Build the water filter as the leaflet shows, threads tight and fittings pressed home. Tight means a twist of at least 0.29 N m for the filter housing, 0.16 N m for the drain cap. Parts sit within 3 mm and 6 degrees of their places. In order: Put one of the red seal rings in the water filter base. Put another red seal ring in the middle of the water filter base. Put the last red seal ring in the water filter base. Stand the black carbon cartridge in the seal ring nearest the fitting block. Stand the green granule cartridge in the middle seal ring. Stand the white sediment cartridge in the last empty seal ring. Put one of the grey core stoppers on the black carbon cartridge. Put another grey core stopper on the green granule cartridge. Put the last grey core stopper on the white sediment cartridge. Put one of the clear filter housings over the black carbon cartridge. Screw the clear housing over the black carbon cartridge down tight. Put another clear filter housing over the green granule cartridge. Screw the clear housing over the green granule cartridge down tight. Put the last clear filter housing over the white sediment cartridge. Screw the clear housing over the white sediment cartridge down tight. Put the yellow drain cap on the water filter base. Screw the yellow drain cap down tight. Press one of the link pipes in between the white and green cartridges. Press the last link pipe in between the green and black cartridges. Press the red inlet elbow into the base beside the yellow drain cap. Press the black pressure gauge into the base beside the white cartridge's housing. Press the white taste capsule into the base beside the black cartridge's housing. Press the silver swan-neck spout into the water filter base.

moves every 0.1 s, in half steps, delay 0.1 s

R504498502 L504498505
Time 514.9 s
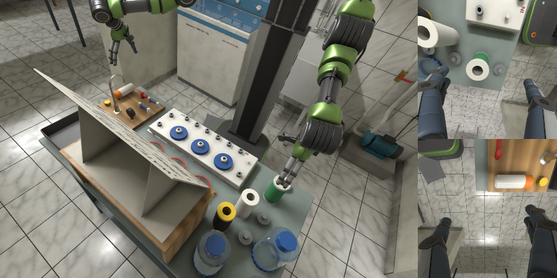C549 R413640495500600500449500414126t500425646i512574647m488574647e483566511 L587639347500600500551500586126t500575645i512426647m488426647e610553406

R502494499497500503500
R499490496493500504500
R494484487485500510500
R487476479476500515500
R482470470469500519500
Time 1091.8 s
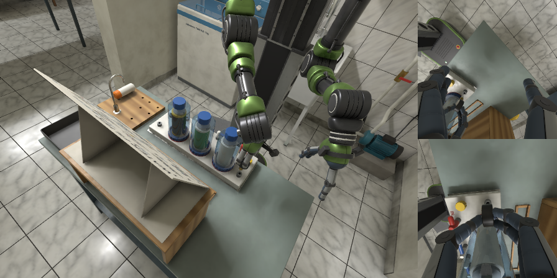C549 R553651358500600499442499419014t500485645i512516646m488516646e534569426 L599630335500600500504500400126t500575645i512427647m488427647e618594434

L499514504
hold
hold
hold
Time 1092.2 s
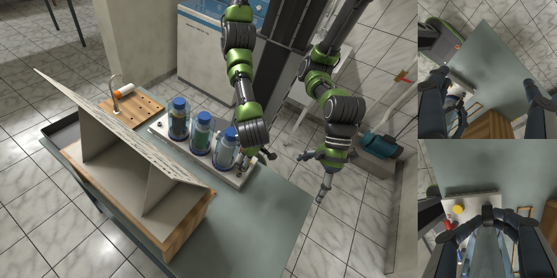C549 R553654357500600499442499419014t500485645i512516646m488516646e534573426 L599634335500600500504500400126t500575645i512427647m488427647e618598434

hold
R497502503499500499500
hold
R499502504498500496500
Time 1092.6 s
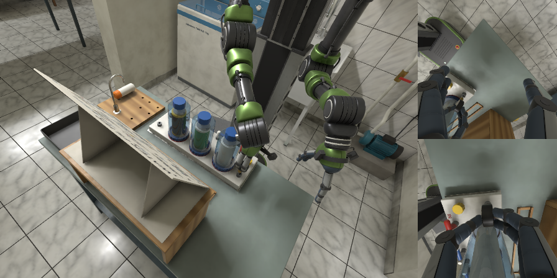C549 R553654357500600499442499419014t500485645i512516646m488516646e534573426 L599634335500600500504500400126t500575645i512427647m488427647e618598434

R499502504498500493500
R499502504498500493500
R500504503
R500506503498500496500
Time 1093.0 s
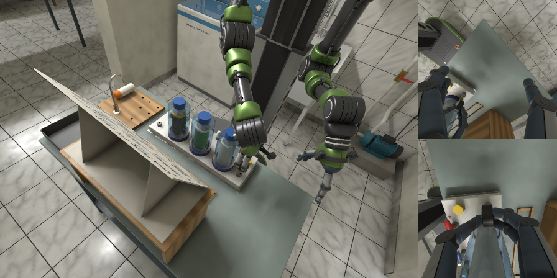C549 R553654357502600498442500419014t500485645i512516646m488516646e534574427 L599634335500600500504500400126t500575645i512427647m488427647e618598434

R500510503
R499512504t500516493i500482492
R499514504
hold
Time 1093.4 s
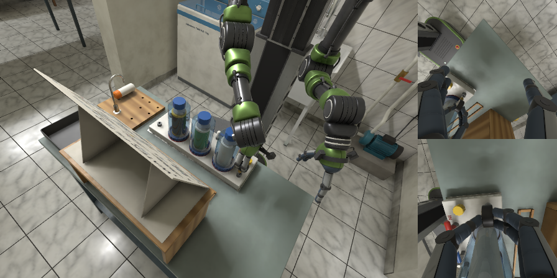C549 R553654357504600497442500419014t500485645i512516646m488516645e533574427 L599634335500600500504500400126t500575645i512427647m488427647e618598434

R497516506
hold
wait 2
R497512506t500520491i500485494m500486495
hold
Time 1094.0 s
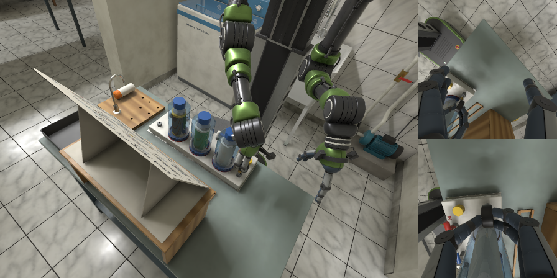C549 R553655357504600497442500419013t500485644i512515646m488515645e533573426 L599634335500600500504500400126t500575645i512427647m488427647e618598434

R497508506
R497504506
R497500506
R497496506
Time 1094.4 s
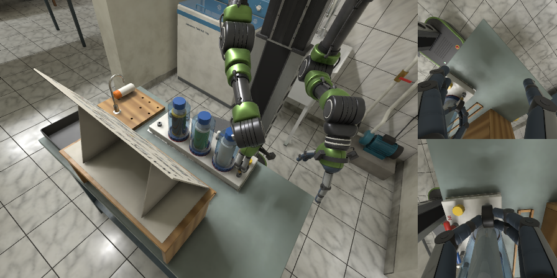C549 R553654357504600497442500419013t500485644i512516646m488516645e533574426 L599634335500600500504500400126t500575645i512427647m488427647e618598434

R499496504498500496500
R499494504497500494500 L500498503
R499494504497500494500t500518492i500484494m500484494
R500496506496500496500
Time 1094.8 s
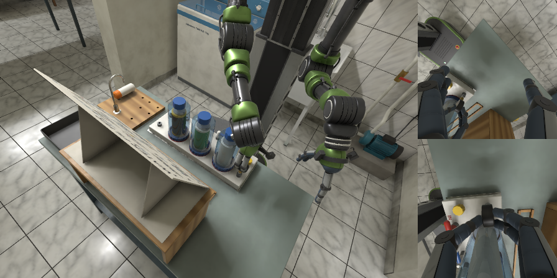C549 R553654357505600497442501419014t500485644i512516646m488516646e533575428 L599634335500600500504500400126t500575645i512427647m488427647e618598434

R500496503497500497500
R500498503
hold
hold
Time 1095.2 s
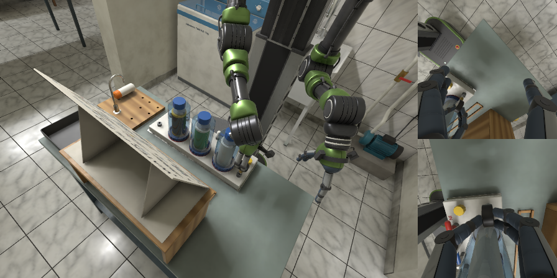C549 R553654357507600495442500419014t500485644i512516646m488516646e532576429 L599634335500600500504500400126t500575645i512427647m488427647e618598434

R500498503497500500500
R500498503496502502500
hold
hold
R499500504499500501500
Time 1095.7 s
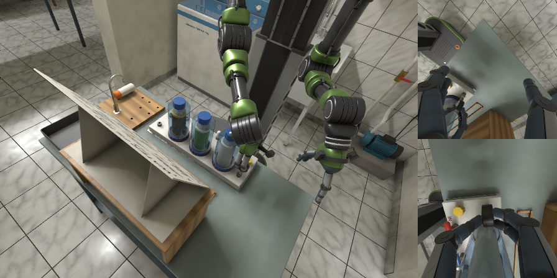C549 R553654357507600494441499419014t500485644i512516646m488516646e532577430 L599634335500600500504500400126t500575645i512427647m488427647e618598434

R500502503
R500504503
R500506503
R500506503
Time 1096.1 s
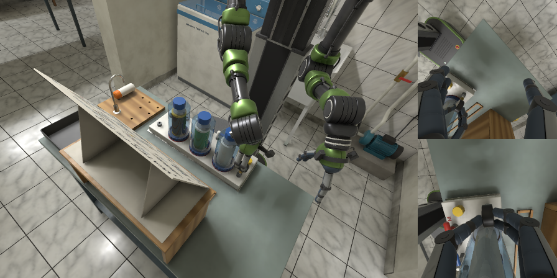C549 R553654357506600494441498419014t500485644i512516646m488516646e533577430 L599634335500600500504500400126t500575645i512427647m488427647e618598434

R500506503
hold
R500502503
hold
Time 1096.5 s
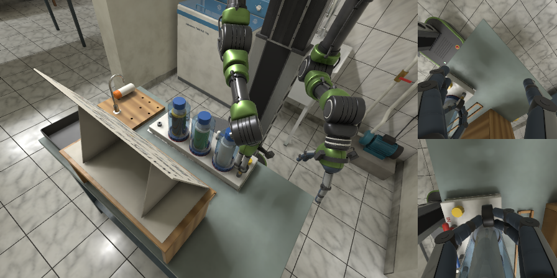C549 R553655357506600494442498419014t500485644i512516646m488516646e533577430 L599634335500600500504500400126t500575645i512427647m488427647e618598434

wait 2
R499500504t500518493i500483493m500483493
R499502504
R499504504
R500508503
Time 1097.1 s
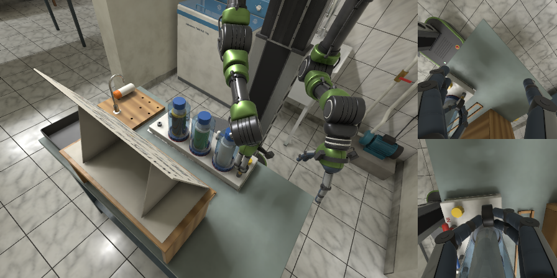C549 R553656357506600494442498419014t500485644i512516646m488516646e533577430 L599634335500600500504500400126t500575645i512427647m488427647e618598434

R500510503
R500512503
R500510503
R499510501
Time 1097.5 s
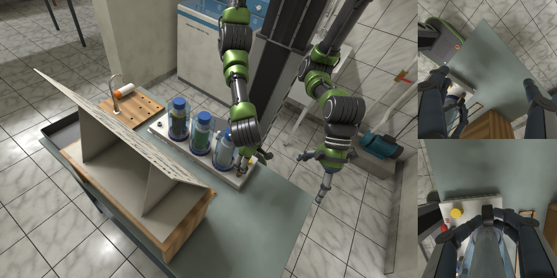C549 R553658357506600494441498419014t500485644i512516646m488516646e533576429 L599634335500600500504500400126t500575645i512427647m488427647e618598434

R500510503
R500510503
R500510503
hold
